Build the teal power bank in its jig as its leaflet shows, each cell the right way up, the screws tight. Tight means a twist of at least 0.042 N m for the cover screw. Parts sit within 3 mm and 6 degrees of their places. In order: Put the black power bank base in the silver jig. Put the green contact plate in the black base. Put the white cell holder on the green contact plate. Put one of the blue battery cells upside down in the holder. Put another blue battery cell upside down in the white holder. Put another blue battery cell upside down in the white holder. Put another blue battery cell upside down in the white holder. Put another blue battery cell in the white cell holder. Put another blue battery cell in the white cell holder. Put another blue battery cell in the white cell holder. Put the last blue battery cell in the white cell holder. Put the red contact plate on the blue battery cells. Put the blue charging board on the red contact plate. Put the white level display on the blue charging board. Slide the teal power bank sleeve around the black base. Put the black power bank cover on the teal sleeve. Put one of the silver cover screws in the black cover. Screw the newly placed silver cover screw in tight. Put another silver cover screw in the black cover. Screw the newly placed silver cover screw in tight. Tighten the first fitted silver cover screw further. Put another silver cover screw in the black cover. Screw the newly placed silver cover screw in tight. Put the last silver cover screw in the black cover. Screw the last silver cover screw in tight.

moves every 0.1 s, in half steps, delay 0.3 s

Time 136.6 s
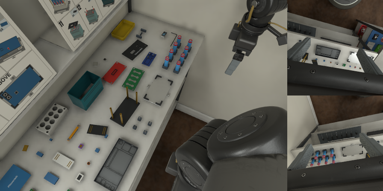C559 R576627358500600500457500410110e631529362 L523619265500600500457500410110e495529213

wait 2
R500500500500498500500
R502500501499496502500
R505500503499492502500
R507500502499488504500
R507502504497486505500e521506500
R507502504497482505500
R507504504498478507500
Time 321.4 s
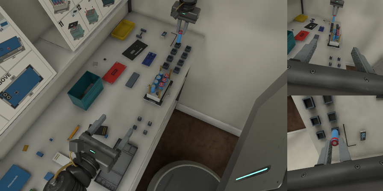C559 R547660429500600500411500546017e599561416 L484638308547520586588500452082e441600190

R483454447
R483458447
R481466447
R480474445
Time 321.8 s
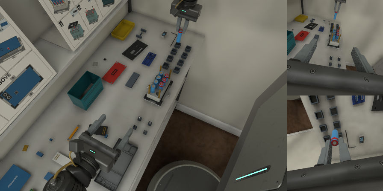C559 R544650419500600500411500546017e599556416 L484639308547520586588500452082e441600190

R477484442
R476492438
R475496436e457488496
R475498436
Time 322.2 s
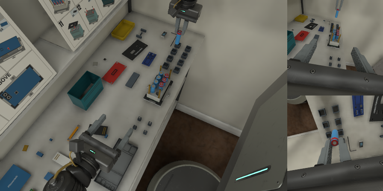C559 R540643408500600500411500546017e596552415 L484639308547520586588500452082e441600190

R475496436
R475496436
R475496436
R475498436
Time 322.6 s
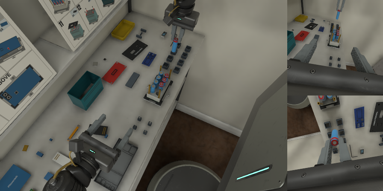C559 R535641395500600500411500546017e587550415 L484638308547520586588500452082e441599190

R475496436
R473494435e440488480
R474496432
R474498432
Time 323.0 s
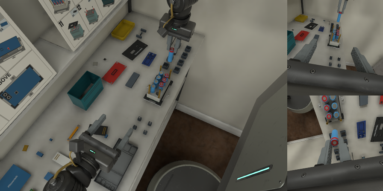C559 R530641381500600500411500546017e576550412 L484639308547520586588500452082e441599190

R475500436
R477506442
R482522451
R487538462
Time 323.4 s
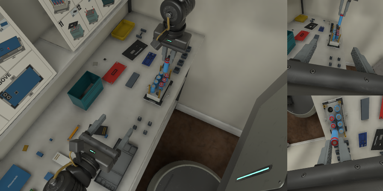C559 R524640367500600500411500546017e563548407 L484639308547520586588500452082e441599190

R491554477e467536487
R495564491
R498560499
R500550500
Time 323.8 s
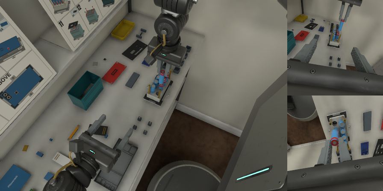C559 R520645357500600500411500546017e552551402 L484638307547520586588500452082e441599190

R500536500
R500522500
R500510500
hold
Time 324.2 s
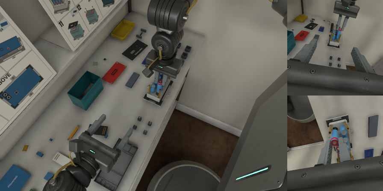C559 R519657356500600500411501546017e548561401 L484638308547520586588500452082e441599190

hold
hold
hold
hold
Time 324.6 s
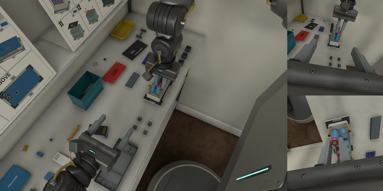C559 R519660356500600500411500546017e548563401 L484639308547520586588500452082e441599190

R501500502
R501502502
hold
R500504500
hold
R500504500
R500504500
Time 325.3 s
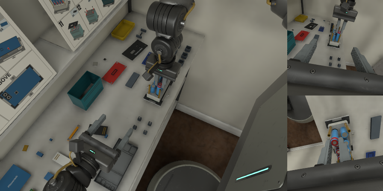C559 R519660356500600500411500546017e548563402 L484639308547520586588500452082e441600190

R500506500
R500508500
R500510500
R500508500
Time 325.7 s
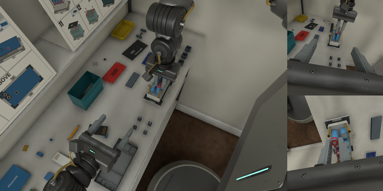C559 R519661356500600500411500546017e548564401 L484639308547520586588500452082e441600190

R500508500
R500506500
R500506500
hold
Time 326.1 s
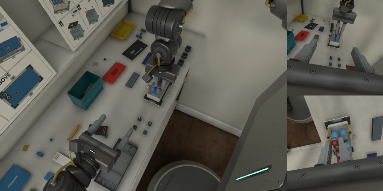C559 R519663356500600500411500546017e548566401 L484639308547520586588500452082e441600190

hold
hold
R500500500500500500515
R500500500500500500510
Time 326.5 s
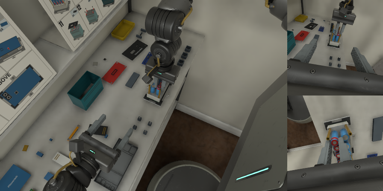C559 R519664356500600500411500546017e548567401 L484639308547520586588500452082e441600190

hold
hold
hold
hold
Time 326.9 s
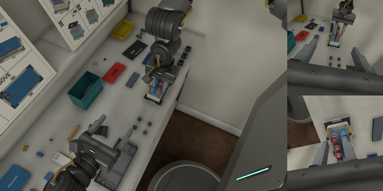C559 R519664356500600500411500546027e548567401 L484639308547520586588500452082e441599190

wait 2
R499492498
R499482498
R502464499
R501450504500500500505
R495450506497500503500
R490458509491500505503
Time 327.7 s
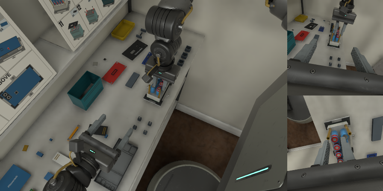C559 R519663356500600500411500546027e548566401 L484639308547520586588500452082e441600190

R485480515482502509500
R476496519475502514506
R475508522471502517500e575524537
R473510522470502517505
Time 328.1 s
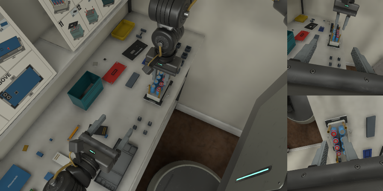C559 R518653357498600497411500546035e552559403 L484638307547520586588500452082e441600190

R473512522470502517500
R471512523471504517506
R469510523471504517500
R469510523471502517506
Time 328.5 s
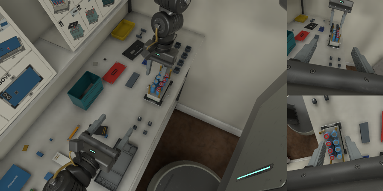C559 R513654361488597478412500547046e567563411 L484638308547520586588500452082e441599190

R470510525471502517500
R472508525471504517506
R472508525470504517500
R470506525470502519505
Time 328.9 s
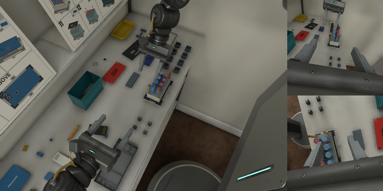C559 R507656366477588459413500549058e577570414 L484639308547520586588500452082e441599190

R470508525470502519500
R470512525473502516500
R467524528482502511500
R463536531491502505503
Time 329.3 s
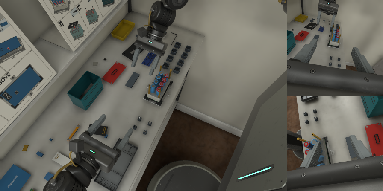C559 R501658371466574442414500551069e582578414 L484638308547520586588500452082e441599190

R459544532
R454546530
R446544530
R444538529
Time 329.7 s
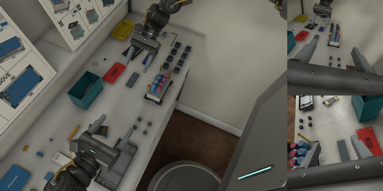C559 R494662378460562433414500551072e578585412 L484638308547520586588500452082e441599190

R445532526
R450524521
R463516515
R476508509
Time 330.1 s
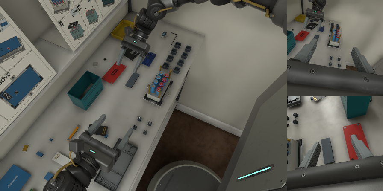C559 R483671384460561432414501552072e563591405 L484639308547520586588500452082e441599190

R489504505
hold
hold
hold
